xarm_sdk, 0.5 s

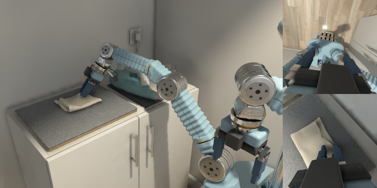R 294 -783 842, 53 -24 -81, -42 -91 -1, 26. L 312 -20 957, 0 0 -100, 0 -100 0, 94. Camera 816 200 1428, -58 -66 -48, -75 66 0
right.set_servo_cartesian([294.5, -783.3, 841.6, -179.2, -35.9, -25.4])
right.set_gripper_position(237)
left.set_servo_cartesian([312.1, -19.6, 956.5, -179.9, 0.1, 0.0])
left.set_gripper_position(850)

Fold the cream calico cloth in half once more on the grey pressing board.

right.set_servo_cartesian([295.8, -781.3, 840.5, -179.2, -35.8, -25.4])
right.set_gripper_position(209)
left.set_servo_cartesian([312.2, -19.8, 956.6, -180.0, 0.1, 0.0])
